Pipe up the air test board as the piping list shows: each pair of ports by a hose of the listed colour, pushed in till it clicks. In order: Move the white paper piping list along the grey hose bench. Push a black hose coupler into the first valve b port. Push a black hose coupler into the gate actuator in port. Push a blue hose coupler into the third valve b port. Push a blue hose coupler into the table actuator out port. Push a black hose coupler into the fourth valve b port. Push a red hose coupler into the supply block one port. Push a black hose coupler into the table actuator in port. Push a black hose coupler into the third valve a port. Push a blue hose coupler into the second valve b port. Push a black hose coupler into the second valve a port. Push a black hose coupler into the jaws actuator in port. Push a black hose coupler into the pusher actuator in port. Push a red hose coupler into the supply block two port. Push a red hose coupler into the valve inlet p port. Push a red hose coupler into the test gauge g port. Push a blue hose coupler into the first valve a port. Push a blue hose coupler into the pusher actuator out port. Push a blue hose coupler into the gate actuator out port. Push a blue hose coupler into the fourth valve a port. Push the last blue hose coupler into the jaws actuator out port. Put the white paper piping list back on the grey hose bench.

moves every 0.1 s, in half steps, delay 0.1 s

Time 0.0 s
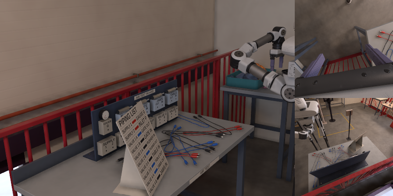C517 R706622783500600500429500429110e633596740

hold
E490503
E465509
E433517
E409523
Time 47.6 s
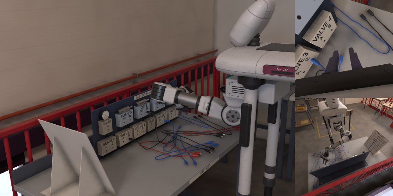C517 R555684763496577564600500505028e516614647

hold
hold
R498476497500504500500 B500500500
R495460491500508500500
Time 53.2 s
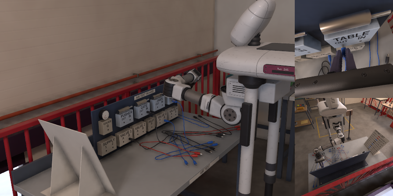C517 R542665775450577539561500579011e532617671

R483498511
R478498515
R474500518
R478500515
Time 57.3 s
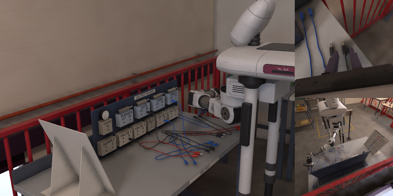C517 R589702806470577556588500548028e566639694

R493524508500500500472
R497512505
hold
hold
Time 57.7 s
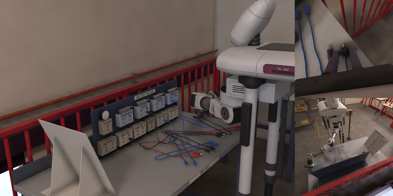C517 R588706808470577556588500547028e569642695

hold
hold
hold
hold
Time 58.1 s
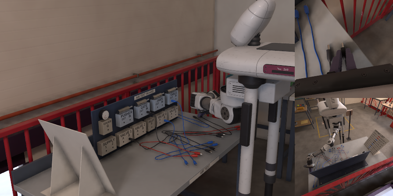C517 R588706808470577556588500547012e569642695

hold
R496476495
R489452486500496500500
R476434463500486500500
R465432441500478500500
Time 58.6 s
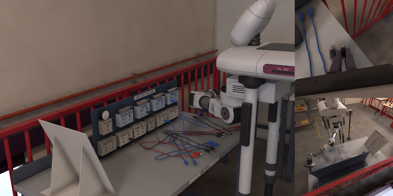C517 R587701807469577556588500548012e566639694

R449444423500470500500
R439462413498466501500
R426482413497466500500e434474463
R415500419497468500500
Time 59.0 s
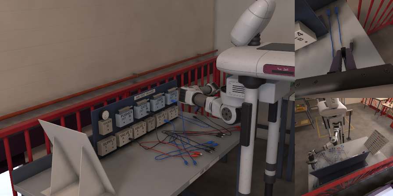C517 R577689791458576550576500565012e552631688

R416520437498474501500
R424532459500482500500
R439528487
R458516508
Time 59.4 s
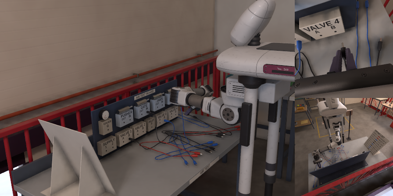C517 R559692778450576541563500578012e540630680

R480508511498498501500
hold
R500500500
hold
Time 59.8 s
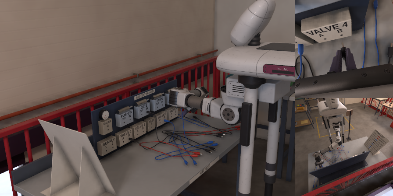C517 R554694779449577539561500579012e539632679

hold
R490500510
R481500521
R479500522
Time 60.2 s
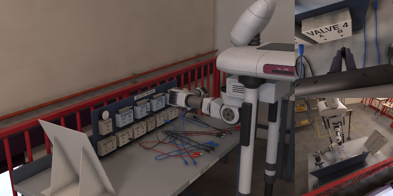C517 R553694780449577539561500579012e539632679

R482498517
R482498517
R478500517
R473500521
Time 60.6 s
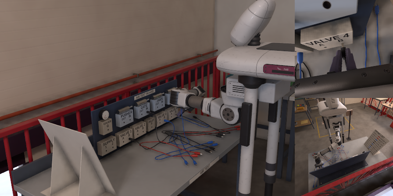C517 R549694784449577539561501579012e541632680

R472502522
R478502520
hold
hold
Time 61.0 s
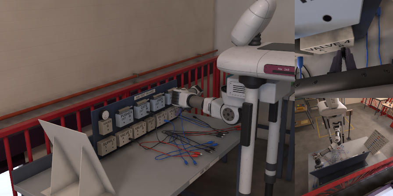C517 R547694785450578537561501579012e542633681

R489500509
R495500504507502502516
R497500502
R497500502
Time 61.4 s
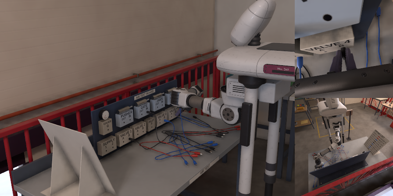C517 R547694785450578538561501579012e542633681

hold
hold
hold
hold
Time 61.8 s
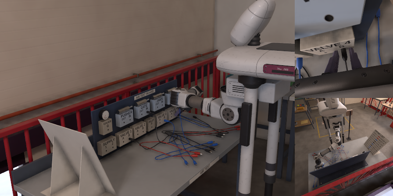C517 R546694786450577540561500579028e541633681

hold
hold
R518484491500502500500
R539470479500506500500
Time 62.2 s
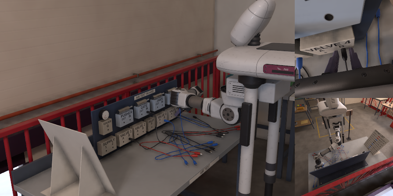C517 R547694785449577540562500579028e541633681

R566468473500522500500
R586476473499538498500
R597484468497548500500
R600488461497552500500
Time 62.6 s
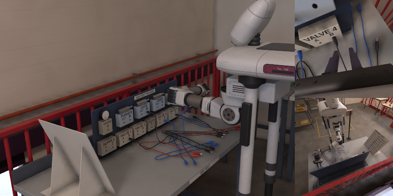C517 R562688780459577549576500565028e537629677

R595492452499556498500e472480471
R589494444499558498500e467480465
R577494436497560500500e459488456
R563494429496560498500e456488448
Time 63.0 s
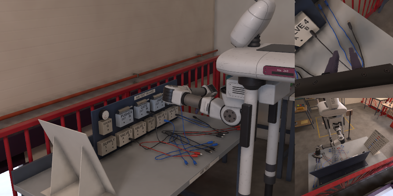C517 R582686769482577561596500528028e531625671

R542500418496562498500
R521502411497562500500
R498502412499562498500
R481504413499564498500
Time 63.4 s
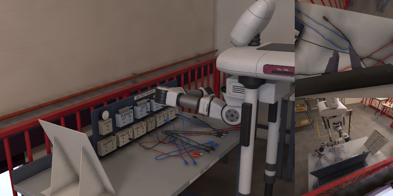C517 R590685750510579561598501482028e520622657

R472504417497562500500
R467504424497558500500
R463506428499558498500
R460508427502558499500
